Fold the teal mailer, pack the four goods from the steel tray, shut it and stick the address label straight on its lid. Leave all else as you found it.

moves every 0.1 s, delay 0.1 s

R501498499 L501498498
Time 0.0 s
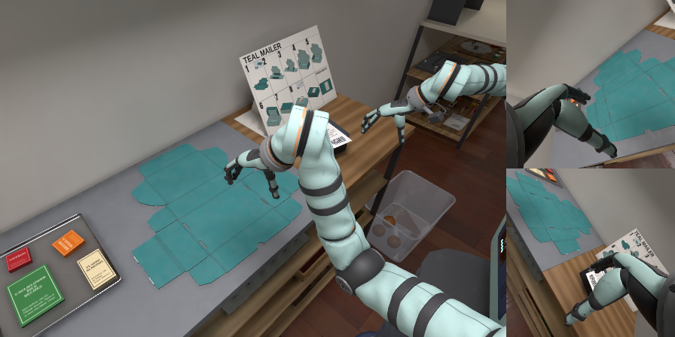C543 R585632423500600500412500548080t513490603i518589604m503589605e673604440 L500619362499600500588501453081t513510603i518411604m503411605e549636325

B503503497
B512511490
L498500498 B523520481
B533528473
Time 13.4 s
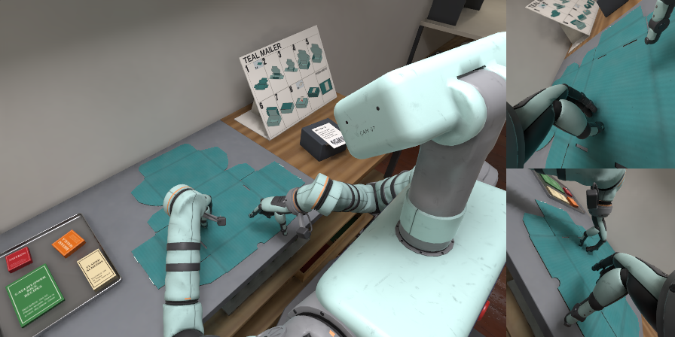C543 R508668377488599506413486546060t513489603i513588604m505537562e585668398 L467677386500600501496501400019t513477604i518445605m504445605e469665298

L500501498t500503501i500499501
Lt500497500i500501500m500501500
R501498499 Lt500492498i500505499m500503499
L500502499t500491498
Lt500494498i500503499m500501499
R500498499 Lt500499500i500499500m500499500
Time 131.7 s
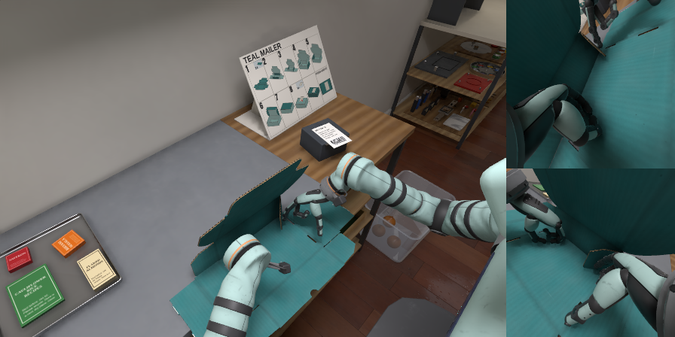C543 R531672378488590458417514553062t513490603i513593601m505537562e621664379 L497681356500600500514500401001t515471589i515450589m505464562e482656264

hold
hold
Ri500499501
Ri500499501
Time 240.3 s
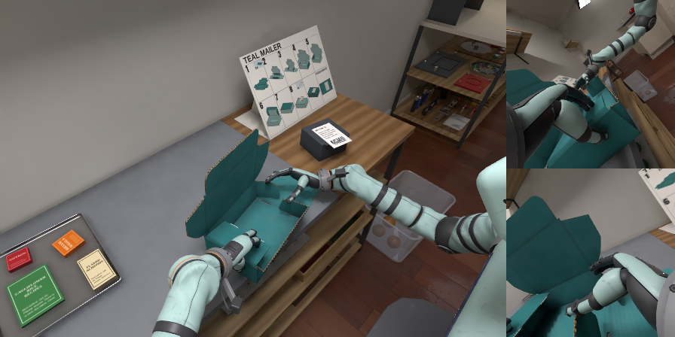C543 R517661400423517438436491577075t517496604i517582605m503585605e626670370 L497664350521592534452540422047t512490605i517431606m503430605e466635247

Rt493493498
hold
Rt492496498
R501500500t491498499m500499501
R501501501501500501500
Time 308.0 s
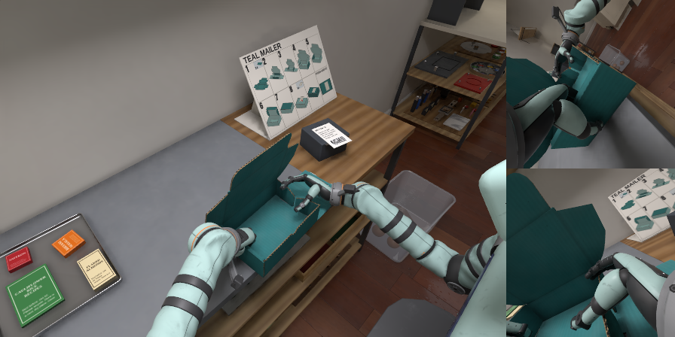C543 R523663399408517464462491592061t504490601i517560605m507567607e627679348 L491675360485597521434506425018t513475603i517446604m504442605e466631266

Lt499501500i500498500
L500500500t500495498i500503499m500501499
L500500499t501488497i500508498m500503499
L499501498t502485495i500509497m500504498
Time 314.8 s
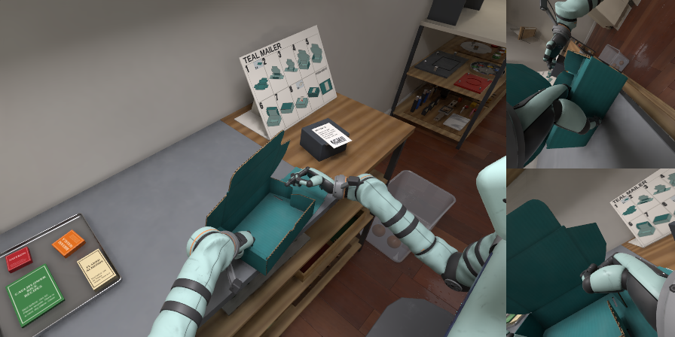C543 R524656399408517464462491592000t523544570i514544606m505537566e626679349 L490676359485597520434506425003t514467603i518451605m504452604e466632264

Rt495494497i500497499m500499496
R501498499501499500500t498496498
R502495497503497498500i500497499
R503493496504495496500t499499499
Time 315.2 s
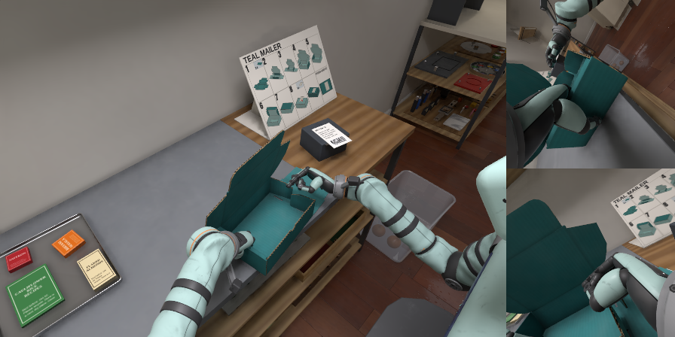C543 R524655398409519462460490591000t518537568i514541605m505536563e627679351 L490676359485597520434506425003t514467603i518451605m504452604e466632264

R503492496505494495500i500499500
R503491495505493494500i500499500
R503491495506493494500
R503492494506493494500 Lt501475487i499520490
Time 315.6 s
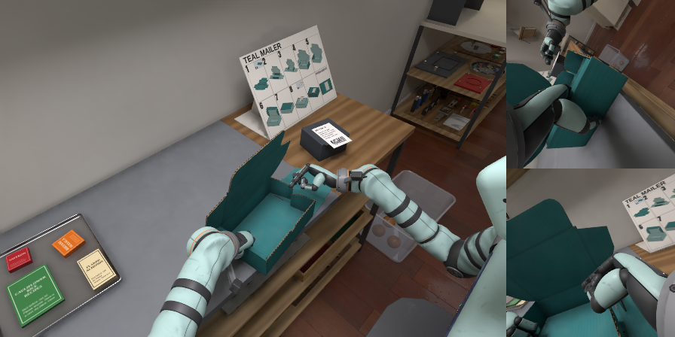C543 R525653396415529456450487586000t518537567i514540605m505536563e630676359 L490676359485597520434506425003t514467603i518451605m504452604e466632264

R503491494506493494500
R503491494506492494500e503490519
R503491493507491494500
R502491492507491493500
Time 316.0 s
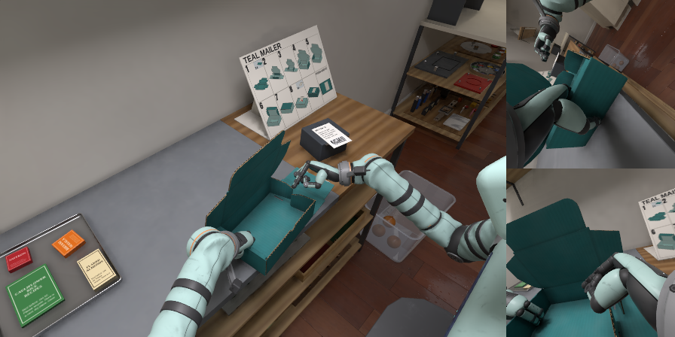C543 R527650394424542450439484578000t518537567i514540605m505536563e632671367 L490676359485597520434506425003t513467603i516451605m504451604e466632264

R501492492507492493500
R501491492507492493500
R501492491507491493500
R500493490507490492500
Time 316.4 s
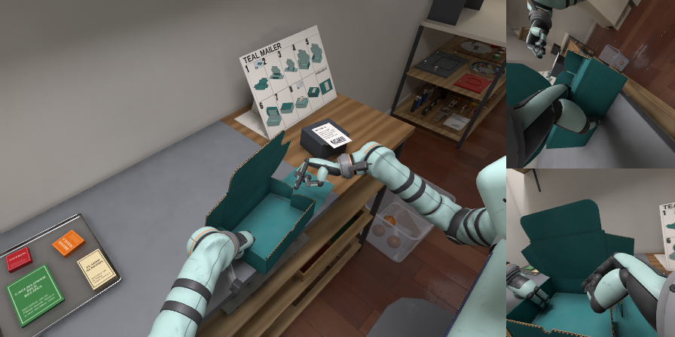C543 R527648390436555446428483568000t518537567i514540605m505536563e633665376 L490676359485597520434506425003t513467603i516451605m504451604e466632264

R499494491507490492500
R499494491508491493500
R499495490508491494500 L500499499
R498496489508490495500
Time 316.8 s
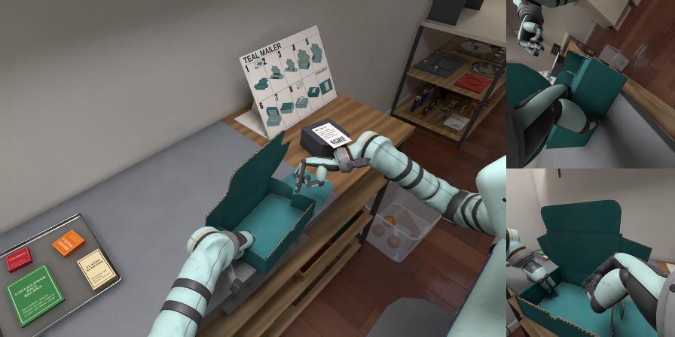C543 R527647387449566445419484556000t518537567i514540605m505536563e632659383 L490676359485597520434505425003t513467603i516451605m504451604e466632264

R498497489509489497500e490493509
R497498488510489499500
R497498487510489500500 Lt501475487
R496497487510489501500
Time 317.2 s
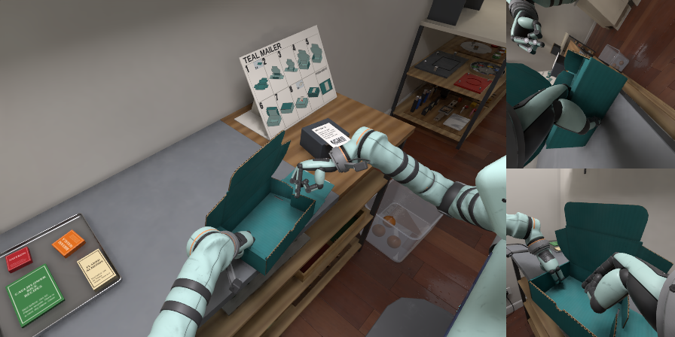C543 R526647381461577449410480538000t518537567i514540605m505536563e628655387 L490676359485597520434506425003t513467603i516451605m504451604e466632264

R496498486510489501500
R495499485510489501500
R494499484510489501500
R493499484509489501500
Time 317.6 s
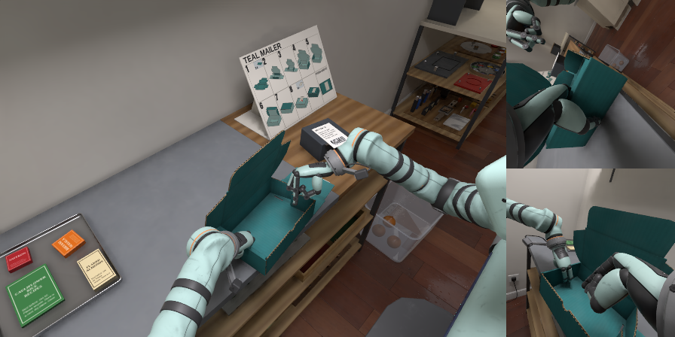C543 R524647375468583455405474518000t518537567i514540605m505536563e624654389 L490676359485597520434505425003t512467603i516451605m504451604e466632264

R493500484509490500500
R493500484510490500500
R492500484510490501500e483500500
R491500485509490501500
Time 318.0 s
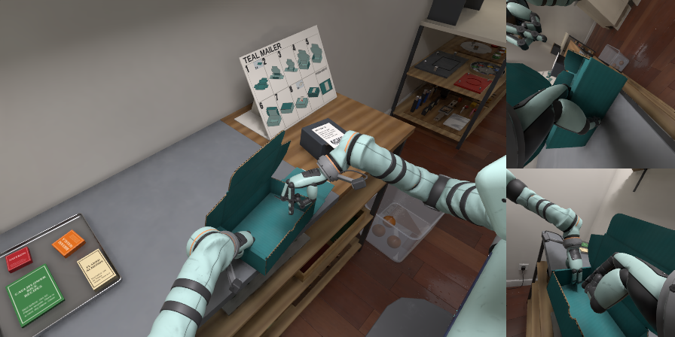C543 R521648369474589463404472500000t518537567i514540605m505536563e617653390 L490676359485597520434505425003t512467603i516451605m504451604e466632264

R490501485509490501500
R490501485509490501500
R490500485508490501500 Lt501476488i500521490
R490500486507490501500
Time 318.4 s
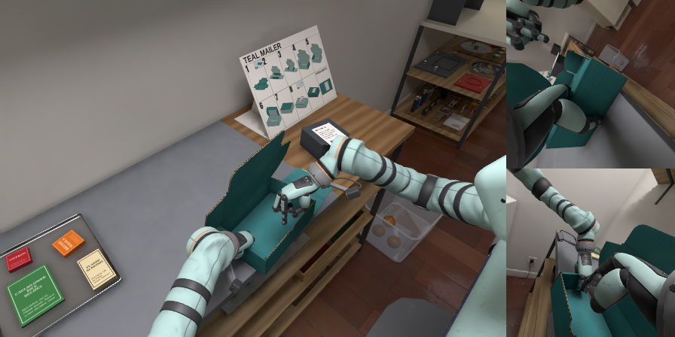C543 R516649363478593472406472481000t518537567i514540605m505536563e610652390 L490676359485597520434506425003t512467603i517451605m504451604e466632264

R489502486505490502500
R488504487503490503500 Li498519491
R487506486503490504500e484507489
R487507486503490504500
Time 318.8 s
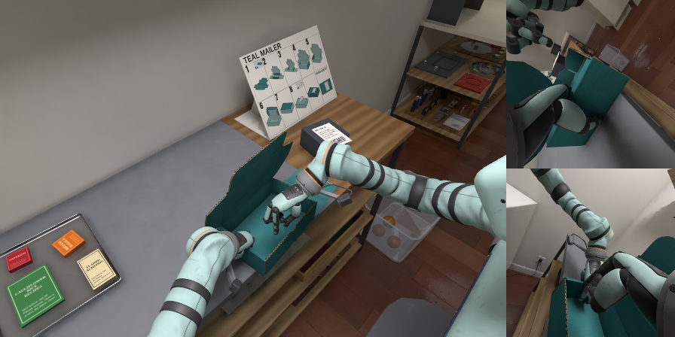C543 R511651357478594474411470465000t518537567i514540605m505536563e603653387 L490676359485597520434506425003t513467603i518452605m504451604e466632264

R487508486503490503500
R487508487502491503500
R487508488502492503500
R490506489502493502500
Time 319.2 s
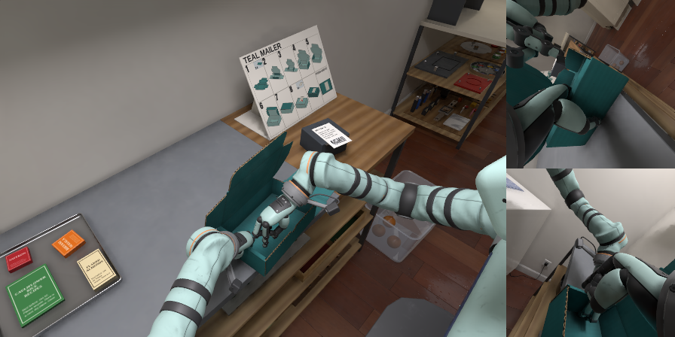C543 R504655351478594474419467452000t518537567i514540605m505536563e597655383 L490676359485597520434506425003t513467603i518452605m504451604e466632264

R495502493501496501500
hold
hold
hold
R501499500
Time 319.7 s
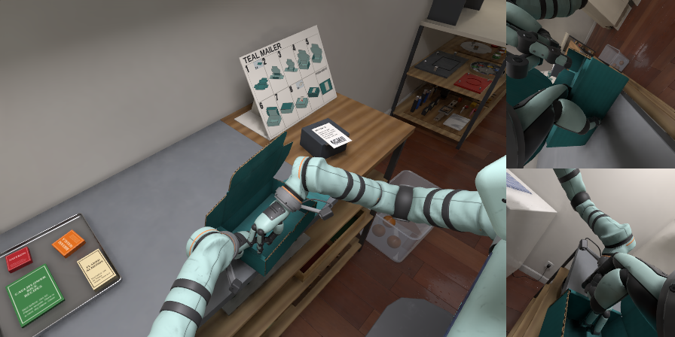C543 R503656349478594474421467448000t518537567i514540605m505536563e595655383 L490676359485597520434506425003t513467603i518452605m504451604e466632264

R501500500
R500502501500498500500
R500504503500497501500
R499505504500497501500
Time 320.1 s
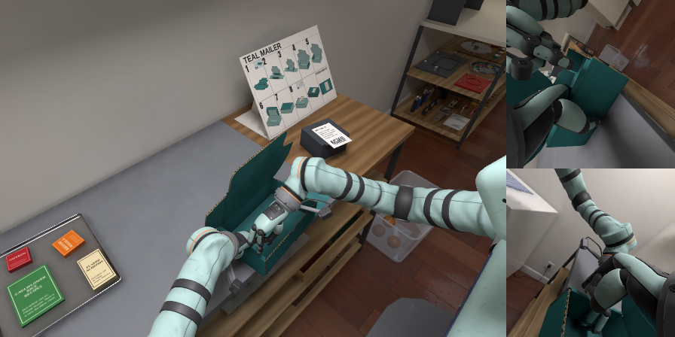C543 R503658350478594474422467447000t518537567i514540605m505536563e595655382 L490676359485597520434506425003t513467603i518452605m504451604e466632264

R500505503500497500500
hold
hold
hold
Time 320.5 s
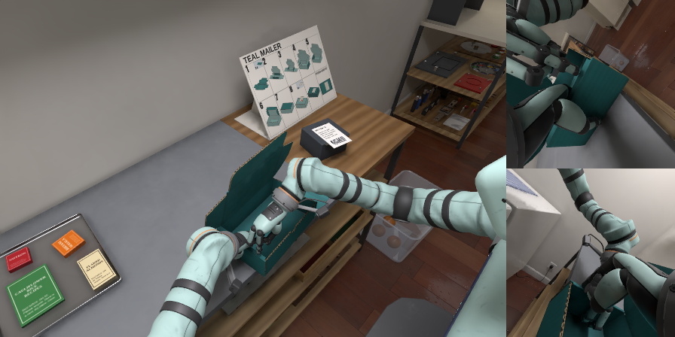C543 R503659351479594473424467445000t518537567i514540605m505536563e595655382 L490676359485597520434506425003t513467603i518452605m504451604e466632264

R500499500
R500502500
R501504499
R501505499
R501507499
